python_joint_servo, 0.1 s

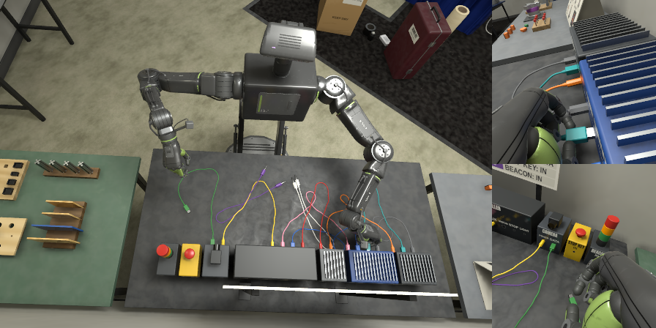R joints -47 74 67 129 91 -69 38, 360 -347 231, 4 38 -93, 100 -7 1, 4, tips 17 33 106, 18 61 108, 6 44 74, -10 40 66, -21 39 59. L joints 73 41 -88 69 35 -89 143, 619 416 43, 42 13 -90, 15 -99 -7, 3, tips 9 -36 105, 17 -62 110, 7 -45 63, -11 -43 56, -22 -41 51. Torso joints 408. Base. Camera 778 -171 1258, -40 5 -92, -1 100 6
right.servo_j([-0.815, 1.299, 1.174, 2.249, 1.590, -1.204, 0.656])
right.gripper.move(0.004)
right.move_thumb(0.017, 0.033, 0.106)
right.move_index(0.018, 0.061, 0.108)
right.move_middle(0.006, 0.044, 0.074)
right.move_ring(-0.010, 0.040, 0.066)
right.move_little(-0.021, 0.039, 0.059)
left.servo_j([1.275, 0.708, -1.539, 1.213, 0.603, -1.549, 2.492])
left.gripper.move(0.003)
left.move_thumb(0.009, -0.036, 0.105)
left.move_index(0.017, -0.062, 0.110)
left.move_middle(0.007, -0.045, 0.063)
left.move_ring(-0.011, -0.043, 0.056)
left.move_little(-0.022, -0.041, 0.051)
torso.move(0.408)
base.move(0.000, 0.000, 0.000)

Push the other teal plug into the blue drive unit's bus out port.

right.servo_j([-0.815, 1.300, 1.173, 2.247, 1.591, -1.203, 0.654])
right.move_ring(-0.010, 0.040, 0.065)
left.servo_j([1.271, 0.670, -1.539, 1.171, 0.602, -1.555, 2.499])
left.gripper.move(0.000)
left.move_thumb(0.018, -0.040, 0.104)
left.move_index(0.020, -0.050, 0.104)
left.move_ring(-0.011, -0.044, 0.056)
left.move_little(-0.021, -0.041, 0.051)
